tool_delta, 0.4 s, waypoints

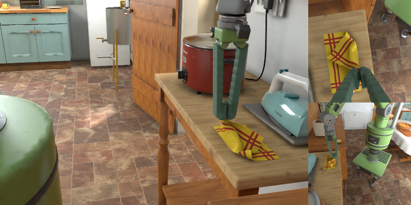R 188 323 772, 1 100 0, -98 1 -20, 0. Camera 1287, 0 36 93, 100 -1 0

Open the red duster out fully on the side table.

R498550521499500500503
